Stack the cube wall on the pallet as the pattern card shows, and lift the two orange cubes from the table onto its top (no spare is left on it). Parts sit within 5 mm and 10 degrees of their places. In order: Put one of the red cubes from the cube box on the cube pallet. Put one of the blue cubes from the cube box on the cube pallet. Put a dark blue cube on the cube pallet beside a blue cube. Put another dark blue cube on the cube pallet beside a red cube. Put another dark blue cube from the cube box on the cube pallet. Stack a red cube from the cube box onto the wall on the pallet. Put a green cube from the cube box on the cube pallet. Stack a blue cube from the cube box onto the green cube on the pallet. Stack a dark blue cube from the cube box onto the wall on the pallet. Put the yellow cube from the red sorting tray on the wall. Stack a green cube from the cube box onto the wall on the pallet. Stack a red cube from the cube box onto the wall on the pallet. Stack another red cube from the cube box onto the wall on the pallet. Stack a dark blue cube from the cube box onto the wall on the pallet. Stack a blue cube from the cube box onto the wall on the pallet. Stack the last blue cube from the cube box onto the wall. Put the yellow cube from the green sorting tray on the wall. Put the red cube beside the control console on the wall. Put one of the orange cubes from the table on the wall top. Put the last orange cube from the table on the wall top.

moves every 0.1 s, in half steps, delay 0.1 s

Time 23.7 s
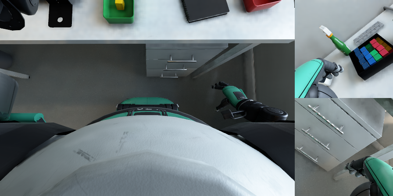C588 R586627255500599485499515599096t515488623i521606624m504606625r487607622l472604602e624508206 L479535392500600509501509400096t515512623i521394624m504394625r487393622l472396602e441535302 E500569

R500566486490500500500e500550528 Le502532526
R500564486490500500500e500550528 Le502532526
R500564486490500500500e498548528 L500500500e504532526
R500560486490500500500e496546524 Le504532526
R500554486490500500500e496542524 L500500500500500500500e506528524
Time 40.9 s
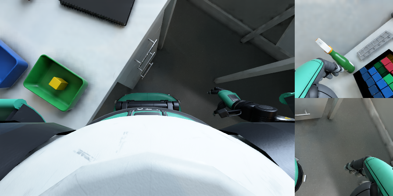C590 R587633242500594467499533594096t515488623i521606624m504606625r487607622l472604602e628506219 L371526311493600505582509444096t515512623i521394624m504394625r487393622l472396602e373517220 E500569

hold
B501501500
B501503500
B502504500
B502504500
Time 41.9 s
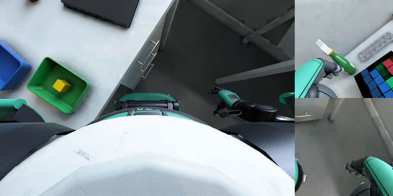C590 R587633242500594467499533594096t515488623i521606624m504606625r487607622l472604602e628506219 L371526311493600505582509444096t515512623i521394624m504394625r487393622l472396602e373517220 E500569

B502504500
B502503500
B501502500
hold
hold
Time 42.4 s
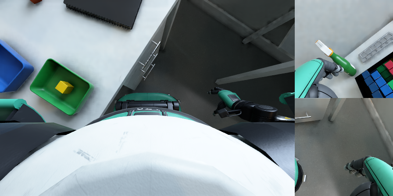C590 R587633242500594467499533594096t515488623i521606624m504606625r487607622l472604602e628506218 L371526311493600505582509444096t515512623i521394624m504394625r487393622l472396602e374517220 E500569

hold
hold
E503498
E517481
E543452
E575416
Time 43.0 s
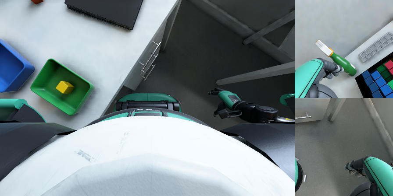C589 R587633239499594467502533594096t515488623i521606624m504606625r487607622l472604602e628506215 L373526314493600505581509441096t515512623i521394624m504394625r487393622l472396602e373517223 E502567

E603385
E622364
E626359
E617369
E595394
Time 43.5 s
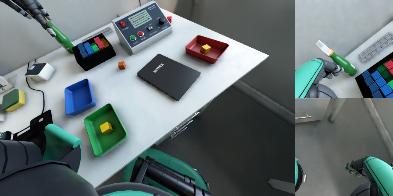C550 R577642186483594471547533582096t515488623i521606624m504606625r487607622l472604602e601516145 L425536355496600508543509410096t515512623i521394624m504394625r487393622l472396602e382526275 E532533

E562430
hold
hold
hold
hold
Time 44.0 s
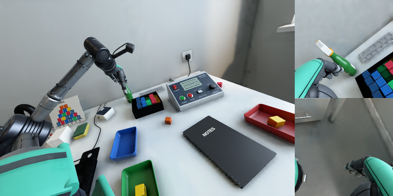C529 R562651165476594477567533566096t515488623i521606624m504606625r487607622l472604602e574524118 L460544368499600509517509402096t515512623i521394624m504394625r487393622l472396602e397535302 E548515

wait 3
Li499500500m500504500
Li498500500m500524497r500516501l500505502
Li496500500m501551480r500543492l502529507
Li495500500m502556456r502563465l506558492
Lm502536456r503550448l507559464
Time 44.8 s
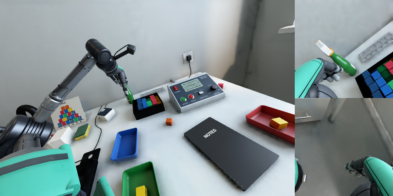C529 R562651165476594477567533566096t515488623i521606624m504606625r487607622l472604602e573524118 L461544368499600509517509402084t515512623i518395624m505432615r487423619l473413608e397535302 E548515

Lm501514472r503524456l505535455
Ll501508466
Lm500501495l500500486
Lt500499500i500502500r500499496l500500494
L502502502500506500500t500493501i500507501
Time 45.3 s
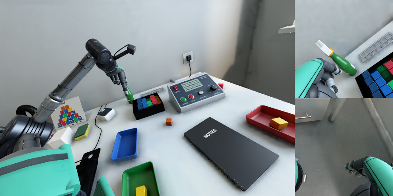C529 R562651165476594477567533566096t515488623i521606624m504606625r487607622l472604602e573524118 L461544368499600509517509402071t515512623i515396624m506457576r491460569l479461562e397535302 E548515

L506506506500514500500t500488501i500512500
L511510513500524500500t500485501i500508499
L515514515500530500500t500487500
L519516517500534500500t500487500i500506499
L519516519500534500500t500486500i500511500
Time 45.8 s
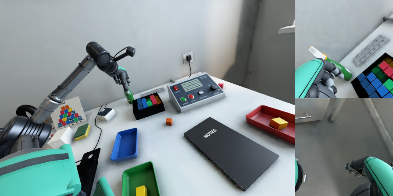C529 R562651165476594477567533566096t515488623i521606624m504606625r487607622l472604602e573524118 L463546370500600509499509400047t515495624i515410625m506456575r490460566l478461560e396535300 E548515

L519516519500534498500t500487500i500514500
L519516517500536498500t500495500i500508500
L519514517502536498500t500493499i500508499m500500499r500500499l501500499
L519514519502536500500t500503500i499500500r499500500l501500500
L519514519500534500500t500498500i500503500
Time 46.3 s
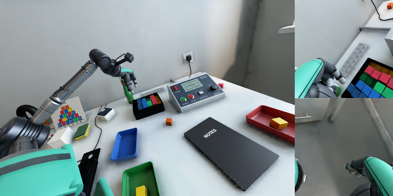C529 R562651165476594477567533566096t515488623i521606624m504606625r487607622l472604602e573524118 L468550374502600508472508404027t515482624i515424625m506456575r490460566l478461559e395535300 E548515

L521514519500534500500t501491499i501510499r500500499
L519514519500534498500t500500501i500500501r501500500
L517514519500536498500t500495500i500504500r501500500
L517516519500536500500t499503501i499496501m500500501
L517518519500534500500r499500500
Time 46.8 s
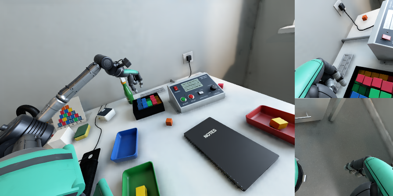C529 R562651165476594477567533566096t515488623i521606624m504606625r487607622l472604602e573524118 L474554379505600507442508419021t515478624i515428625m506457574r491460566l479461560e398535303 E548515

L519518519500534500500
L517514519500534498500
L519512519502536498500
L519514517502534500500
L521516517500534500500
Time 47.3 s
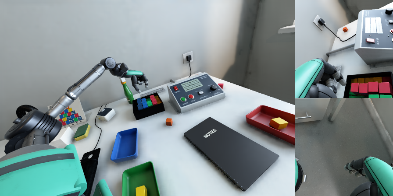C529 R562651165476594477567533566096t515488623i521606624m504606625r487607622l472604602e573524118 L479558383507600505420509440023t515479625i515426626m506457575r490460566l479461560e403536308 E548515

L519516519500534500500
L517516519500536500500
L517514517500536500500
L517512515500532500500
L515510513500528500500
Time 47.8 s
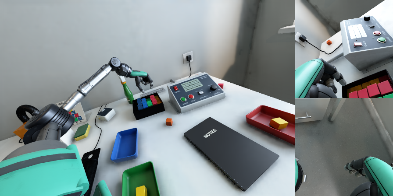C529 R562651165476594477567533566096t515488623i521606624m504606625r487607622l472604602e573524118 L483562387508600503407508464023t515479625i515426626m506457575r490460566l479461560e409536314 E548515

L514510511500522500500
L510508508500516500500
L506504504
L502500500500504500500
hold
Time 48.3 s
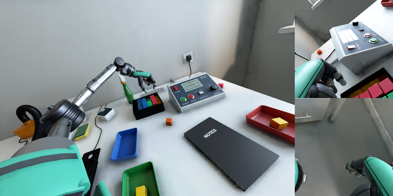C529 R562651165476594477567533566096t515488623i521606624m504606625r487607622l472604602e573524118 L487564389508600501402508481023t515479625i515426626m506457575r490460566l479461560e416537318 E548515

L500500500
hold
L500502502t500498500i500502500
L498510504
L496520508502502500500
L493530512
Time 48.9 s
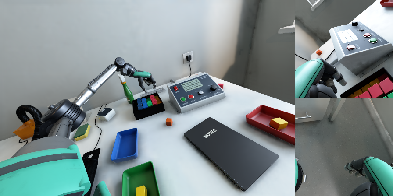C529 R562651165476594477567533566096t515488623i521606624m504606625r487607622l472604602e573524118 L487565390508600501402508481021t515478625i515428626m506457575r490460566l479461560e416537319 E548515

L495534514500504500500
L497538512
L500538506
L500536502
L502530498
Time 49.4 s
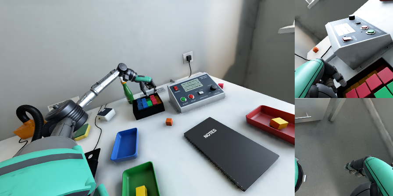C529 R562651165476594477567533566096t515488623i521606624m504606625r487607622l472604602e573524118 L486575392508600501402508484020t515478625i515428626m506457575r490460566l479461560e417539319 E548515

L502522498
L502514498
hold
hold
L498500500
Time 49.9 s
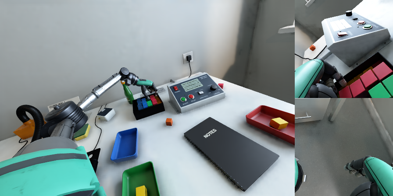C529 R562651165476594477567533566096t515488623i521606624m504606625r487607622l472604602e573524118 L486579392508600501402508484020t515478625i515428626m506457575r490460566l479461560e417540319 E548515

hold
Lt500497500i500503500
Lt500494500i500506500
hold
Lt500494500i500506500
Lt500494500i500506500
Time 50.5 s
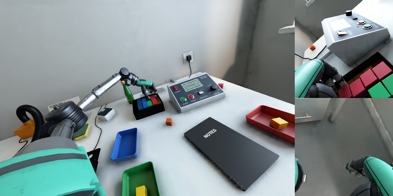C529 R562651165476594477567533566096t515488623i521606624m504606625r487607622l472604602e573524118 L486579392508600501402508483012t515472625i515433626m506457575r490460566l479461560e417540319 E548515

Lt500498499i500503499
Lt501493498i501508498m500500498r500500499l500500499
Lt501488496i502512496m500500497r500500497l500500497
Lt501486496i502513496l501500497
Lt501486496i502514496m500500497r500500497
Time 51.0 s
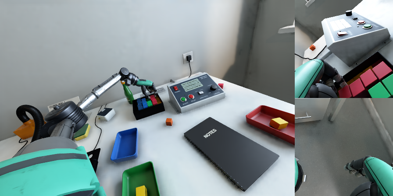C529 R562651165476594477567533566096t515488623i521606624m504606625r487607622l472604602e573524118 L486579392508600501402508483010t515471624i516435625m506456572r490460564l479461557e417540319 E548515

Lm500500497r500500497l501499497
Lm500500497
Lm500500497r500500497
Lm500500497r500499497l500500498
L500494500
L502480502m500500497r500499497l500500498
L500464504e504488502
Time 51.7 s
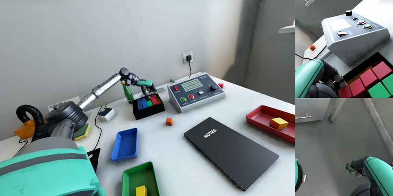C529 R562651165476594477567533566096t515488623i521606624m504606625r487607622l472604602e573524118 L486578392508600501402508483010t515471624i516435626m506456567r490459559l479460553e417539319 E548515

L498450506m500500497r500499498l500499499
L496450510502494500500
L495468514500482500500
L493484518500470500500m500499499r499499499l500499499
L491494522500466500500
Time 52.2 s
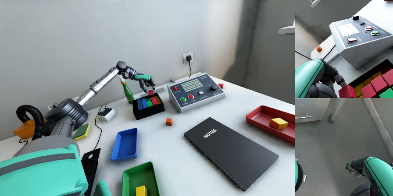C529 R562651165476594477567533566096t515488623i521606624m504606625r487607622l472604602e573525118 L486569395508600502403508476010t515471624i516435626m506456563r490458557l478459552e417537319 E548515

L489496522500466500500
L489498522500466500500
L491498522502466500500
L493498524502466500500
L493496526500466500500
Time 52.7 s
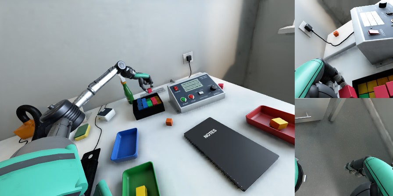C529 R562651165476594477567533566096t515488623i521606624m504606625r487607622l472604602e573525118 L483568401507600505415509449011t515471624i516435626m506455563r489458556l478458551e415537318 E548515

L491496526500466500500
L491496526502466500500
L489496526502466500500
L489496526500466500500
L491496526500468500500
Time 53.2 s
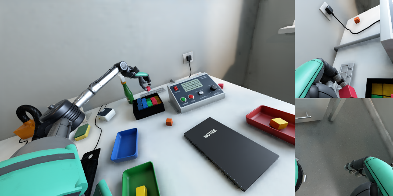C529 R562651165476594477567533566096t515488623i521606624m504606625r487607622l472604602e574525118 L481568407506600507434509426011t515471624i516435626m506455563r489458556l478458551e416537319 E548515

L493496526500468500500
L491496524502466500500
L491498524502466502500
L489504524500466502500
L489510528500466500500
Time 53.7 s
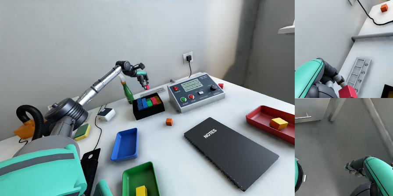C529 R562651165476594477567533566096t515488623i521606624m504606625r487607622l472604602e574525118 L479567414503600508457509410011t515471624i516435626m506455563r489458556l478458551e419537321 E548515

L489514530500466500500
L491514532500466500500e525496513
L489514532500466502500
L487512531502466502500
L489516532502466502500
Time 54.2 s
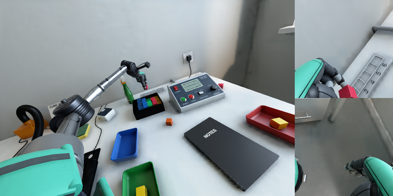C529 R562651165476594477567533566096t515488623i521606624m504606625r487607622l472604602e573525118 L476570421501600508486508401011t515471624i516435626m506455563r489458556l478458551e426537324 E548515

L491518532502466500500
L491520530500466500500
L491522526500468500500
L491524520500476500500
L491526512500484502500
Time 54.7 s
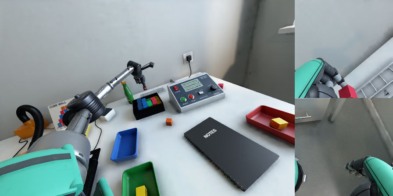C529 R562651165476594477567533566096t515488623i521606624m504606625r487607622l472604602e573524118 L474575429499600508514508401011t515471624i516435626m506455563r489458556l478458551e436538327 E548515

L494526506
L500522502
L500514500
hold
hold
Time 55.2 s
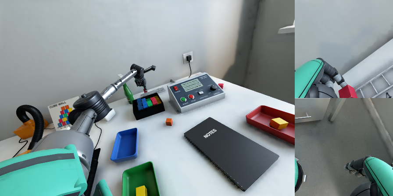C529 R562651165476594477567533566096t515488623i521606624m504606625r487607622l472604602e573524118 L473581430497600508519508402011t515471624i516435626m506455563r489458556l478458551e437539327 E548515

hold
L500502500
L502506502
L502510502500498502500
L504514502
L502516502498498502500
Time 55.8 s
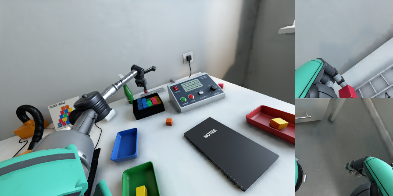C529 R562651165476594477567533566096t515488623i521606624m504606625r487607622l472604602e573524118 L474582430497600508519508402011t515471624i516435626m506455563r489458556l478458551e438540327 E548515

L500514502
L500510502
L498506500
L500504500
hold
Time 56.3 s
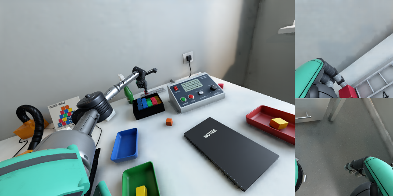C529 R562651165476594477567533566096t515488623i521606624m504606625r487607622l472604602e573524118 L474585431496600507519508402011t515471624i516435626m506455563r489458556l478458551e439540328 E548515

hold
L500504500
L500506500
L498508500
L498506500
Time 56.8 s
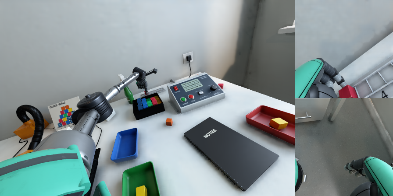C529 R562651165476594477567533566096t515488623i521606624m504606625r487607622l472604602e573525118 L474586431496600507520508402011t515471624i516435625m506455563r489458556l478458551e440541328 E548515

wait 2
Lt501493498i500507498
Lt500501500i500501500
Li500499500
Lt500502500i501498500
Lt500502500i500498500
Lt500502500i500497500
